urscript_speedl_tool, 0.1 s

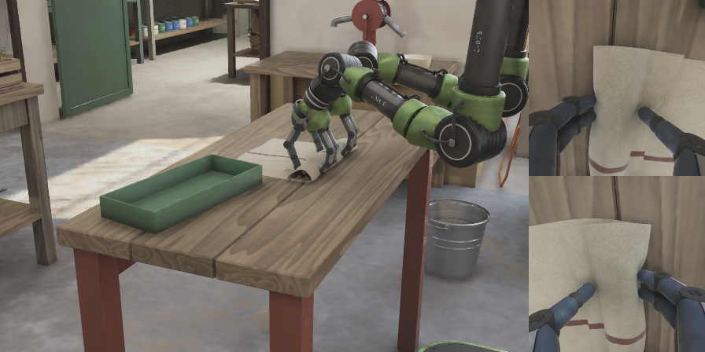R 170 491 1631, 2 100 -1, 90 -2 -43, 51, tips 0 -35 145, 12 33 146, -12 33 146. L 105 491 1496, 2 100 0, -90 2 43, 51, tips 0 35 146, 12 -33 146, -12 -33 147. Base. Camera 511, 0 33 94, 100 1 0

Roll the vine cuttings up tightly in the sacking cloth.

speedl(in_tool([-0.005, -0.010, -0.002, 0.00, 0.00, 0.00]), a=5) # right
rq_move(139) # right
set_thumb([0.000, 0.000, 0.000]) # right
set_index([0.000, 0.000, 0.000]) # right
set_middle([0.000, 0.000, 0.000]) # right
speedl(in_tool([0.000, 0.007, -0.002, 0.03, 0.01, 0.00]), a=5) # left
rq_move(139) # left
set_thumb([0.000, 0.010, 0.000]) # left
set_index([0.000, 0.000, 0.000]) # left
set_middle([0.000, -0.010, 0.000]) # left
set_base([0.000, 0.000, 0.00])
